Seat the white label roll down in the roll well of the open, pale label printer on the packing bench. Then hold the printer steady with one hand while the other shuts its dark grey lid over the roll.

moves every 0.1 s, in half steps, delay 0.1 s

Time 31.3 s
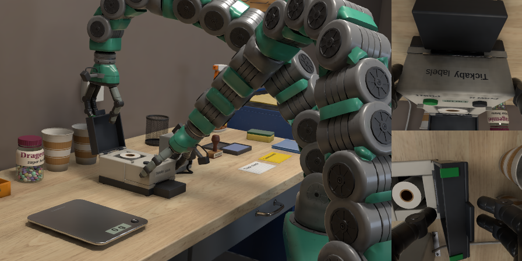C512 R440579636500600500416500554046t500468645i512531647m488531646e498499613 L483606609446577535446500416116t500567646i512434647m488434647e549507551

R511500494
R516500490
R513498492
R511494492
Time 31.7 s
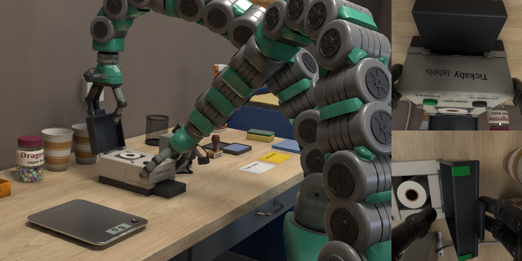C512 R443579635500600500416500554046t500468645i512531647m488531646e499498611 L483606609446577535446500416116t500566646i512434647m488434647e549507551

R514492488
R520492487
R523494485
R525494486
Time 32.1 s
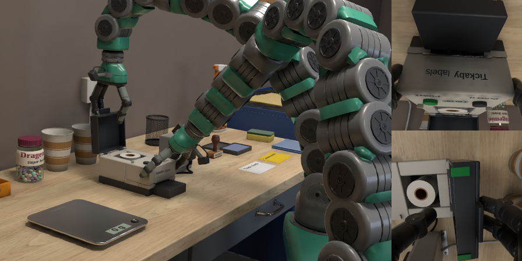C512 R446578632499600500416499554046t500468645i512531647m488531646e502495608 L483606609446577535446500416116t500566646i512434647m488434647e549507551

R523496485e516494476
R521500485
R520504487
R521504485
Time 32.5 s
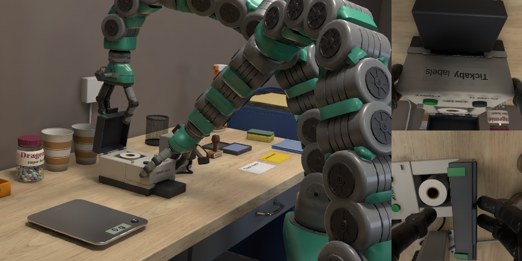C512 R451577629499600500416499554046t500468645i512531647m488531646e506493603 L483606609446577535446500416116t500566646i512434647m488434647e549507551

R522504487
R520506487
R518510487
R516512488
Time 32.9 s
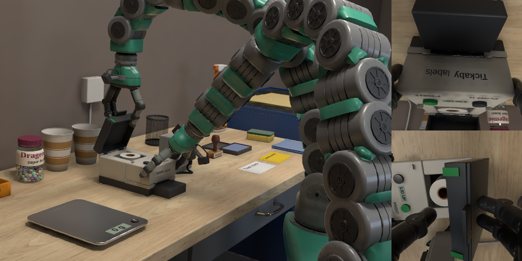C512 R456579626499600500416499554046t500468645i512531647m488531646e510492599 L483606609446577535446500416116t500566646i512434647m488434647e549507551

R516510488
R516508488
R516508490
R517510493
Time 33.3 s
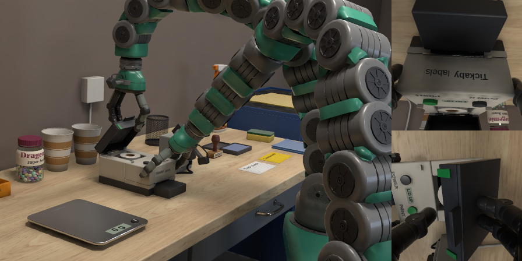C512 R459581624499600500416499554046t500468645i512531647m488531646e512491596 L483606609446577535446500416116t500566646i512434647m488434647e549507551

R517512493
R513512492
R510514491
R511514492
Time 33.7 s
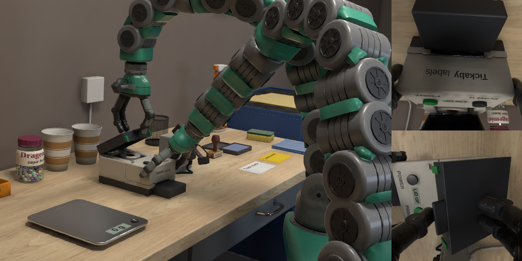C512 R463584622499600500416499554046t500468645i512531647m488531646e514491593 L483606609446577535446500416116t500566646i512434647m488434647e549507551

R515514492
R515514492
R512514490
R508512491e506498499
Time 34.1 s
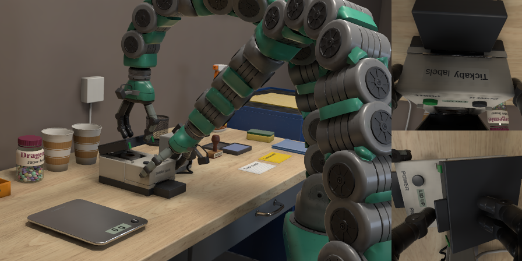C512 R466587620500600500416500554046t500468645i512531647m488531646e515492591 L483606609446577535446500416116t500566646i512434647m488434647e549507551

R505510493
R507508497
R506506499
R504504499
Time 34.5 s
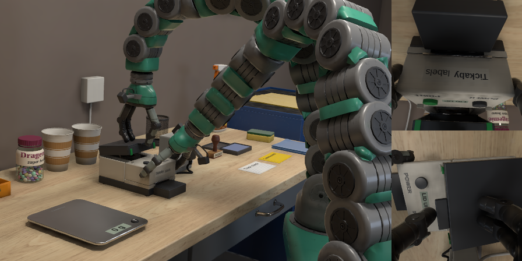C512 R467589619500600500416500554046t500468646i512531647m488531646e516491591 L483606609446577535446500416116t500566646i512434647m488434647e549507551

R502502498
hold
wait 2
R504502499
R509502495
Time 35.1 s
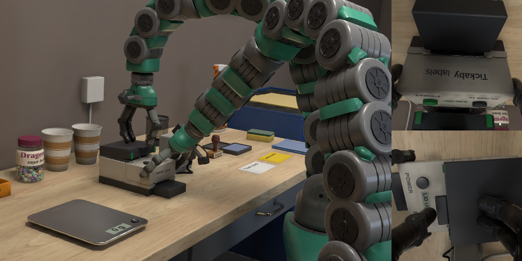C512 R467589619500600500416500554046t500468646i512531647m488531646e516492591 L483606609446577535446500416116t500566646i512434647m488434647e549507551

R509502493
R509502493
R509504493
R507506495
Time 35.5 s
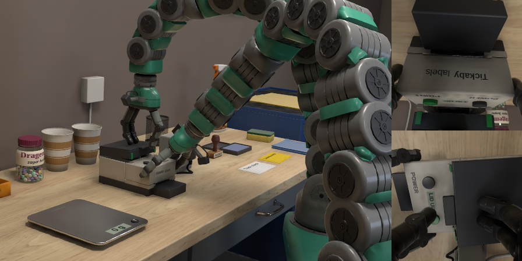C512 R470590617500600500416500554046t500468646i512531647m488531646e518491589 L483606609446577535446500416116t500566646i512434647m488434647e549507551

R505506497
R504508499i500499500
R502508500
R502510500i500498500
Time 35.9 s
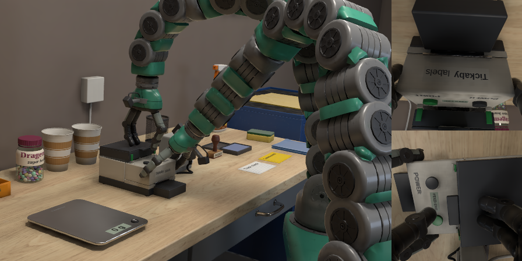C512 R471591617499600500416499554046t500468646i512532646m488531646e519491588 L483606609446577535446500416116t500566646i512434647m488434647e549507551

R500510498
R500506498
R500508498
R502510498
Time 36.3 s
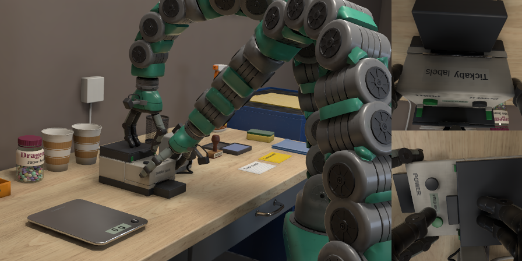C512 R471592616499600500416499554046t500468646i512531646m488530646e519492588 L483606609446577535446500416116t500566646i512434647m488434647e549507551

R500500500500500500500m500501501 L500500500
Ri500500501
hold
hold
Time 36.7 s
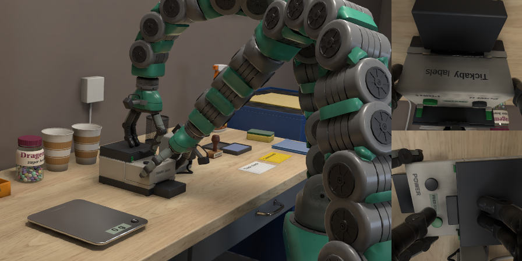C512 R471592616499600501416498554046t500468646i512531647m488531647e519492588 L483606609446577535446500416115t500566646i512434647m488434647e549507551

Rm500499500
hold
hold
R502502500498500498500
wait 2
Ri500500499
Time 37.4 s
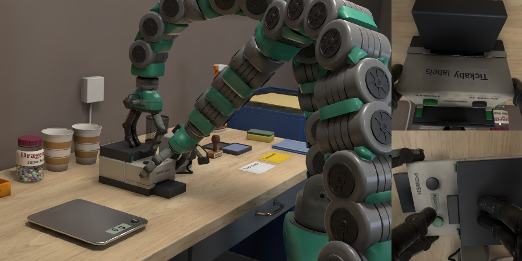C512 R471592616500600500416500554046t500468646i512531646m488531647e519492588 L483606609446577535446500416115t500566646i512434647m488434647e549507551

Rm500499499
hold
hold
Ri500500501m500499500
hold
Lt500484503m500516503
Rm500500501
hold
Rm500501500
hold
Ri500501500m500501500
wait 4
R500500500t500499500i500502500
R500488500i500503501m500502501
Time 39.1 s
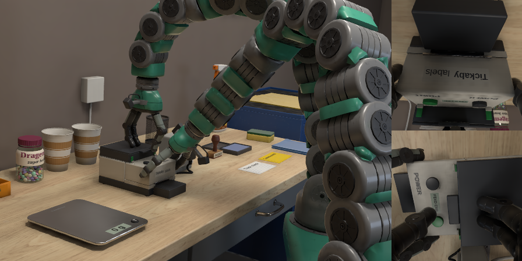C512 R471592616500600500416500554046t500468646i512531646m488531646e519492588 L483606609446577535446500416115t500566646i512434647m488434647e549507551

R500472500t500497500i500504500m500503500
R497454504t500495500i500504500m500505500
R495442507t500498500i500502500m500502500
R492436511t500493500i500506500m500506500
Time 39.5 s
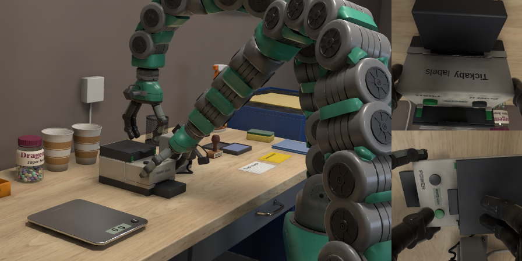C512 R471584617500600500416500554053t500465645i512535647m488534647e520489588 L483606609446577535446500416115t500566646i512434647m488434647e549507551

R491438515t500497500i500502500m500503500
R489442520t500493500i500507500m500508500
R484444526t500498500i500502500m500502500
R481446529t500493500i500507500m500507500
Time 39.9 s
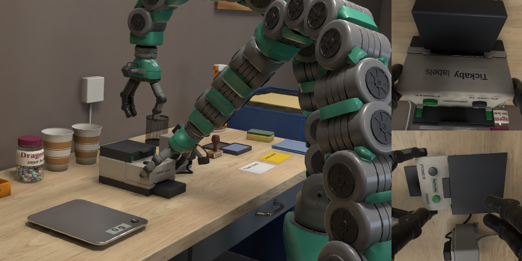C512 R468571621500600500416500554063t500459646i512539647m488540647e522484591 L483606609446576535446500416115t500566646i512434647m488434647e549507551

R476448533t500498500i500503500m500502500
R481460527t500493500i500508500m500507500
R487472520t500489500i500511500m500511500
R492486511t500486500i500514500m500515500
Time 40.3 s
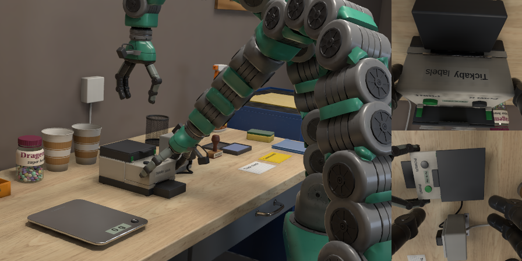C512 R464561627500600500416500554074t500454646i512545647m488545647e520482598 L483606609446576535446500416115t500566646i512434647m488434647e549507551

hold
hold
hold
Rt500499500
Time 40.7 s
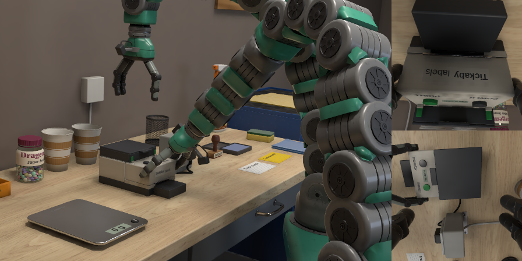C512 R464560627500600500416500554099t500442646i512557647m488558647e519482600 L483606609446577535446500416115t500566646i512434647m488434647e549507551

hold
Lt500492502i500508502m500508502
Lt500499500i500500501m500500501
Lt500501500i500499500m500499500
Lt500501500i500499500m500499500
Lt500502501i500498500m500498500
Lt500502501i500498500m500498500
Lt500505500i500495500m500495500
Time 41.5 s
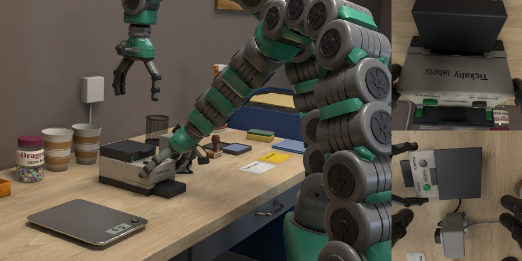C512 R464560627500600500416500554100t500441646i512557647m488558647e519482600 L483606609446577535446500416122t500570646i512431647m488430647e549507551

Lt500505500
Lt500505499
Lt500502500
L502496498
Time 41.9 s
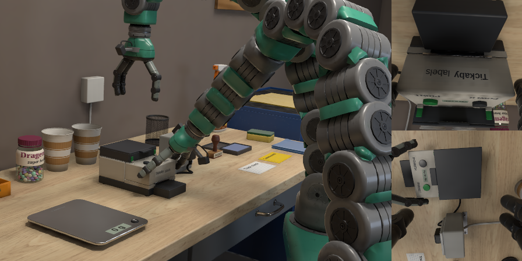C512 R464560627500600500416500554100t500441646i512557647m488558647e519482600 L483606609446577535446500416126t500576645i512426647m488426647e549507551

L509490497t500499500
L517482495
L524472490t500499500
L523466484
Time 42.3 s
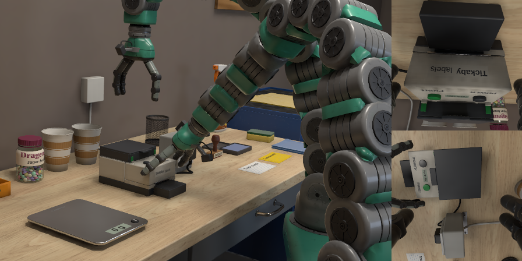C512 R464560627500600500416500554100t500441646i512557647m488558647e519482600 L485603608446576535445500416126t500576646i512426647m488426647e551505550

L517466481
L508468479
L500466476
L496464473
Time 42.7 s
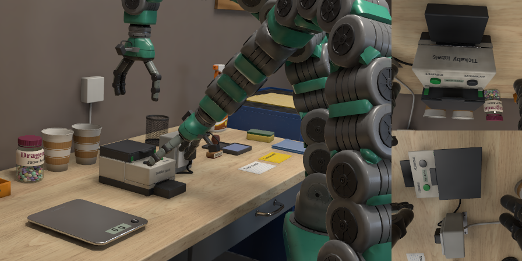C512 R464560627500600500416500554100t500441646i512557647m488558647e519482600 L488596604446576535445500416126t500575646i512426647m488426647e553499543

L495466469
L494470465
L492468462
L491470466
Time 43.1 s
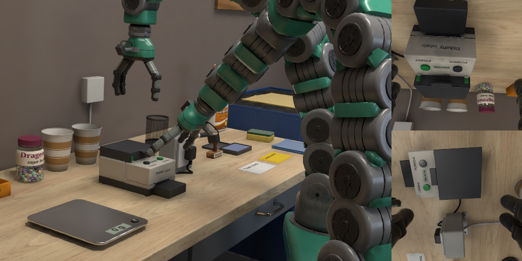C512 R464560627500600500416500554100t500441646i512557647m488558647e519482600 L487588596446576535445500416126t500575646i512426647m488426647e552494534

L492480474
L496492485
L499498494
hold
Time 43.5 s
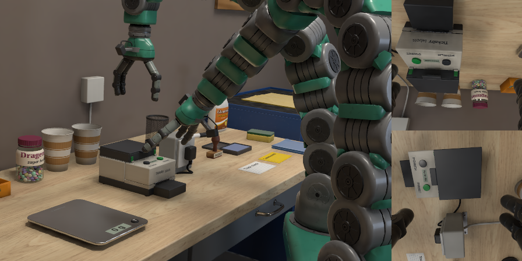C512 R464560627500600500416500554100t500441646i512557647m488558647e519482600 L486585592446576535445500416126t500575646i512426647m488426647e551491527

hold
hold
hold
hold
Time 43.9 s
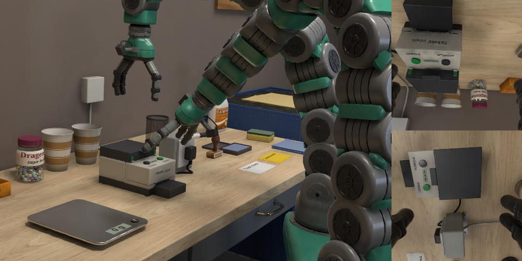C512 R464560627500600500416500554100t500441646i512557647m488558647e519482600 L486585592446577535446500416126t500575646i512426647m488426647e550491526

hold
hold
hold
hold
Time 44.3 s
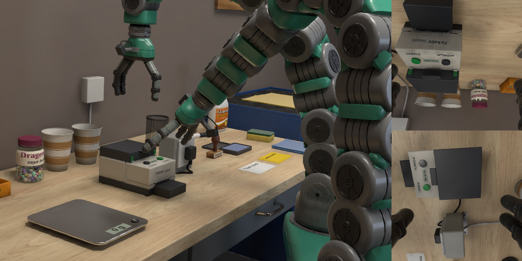C512 R464560627500600500416500554100t500441646i512557647m488558647e519482600 L486585592446577535446500416126t500575646i512426647m488426647e551491526

done
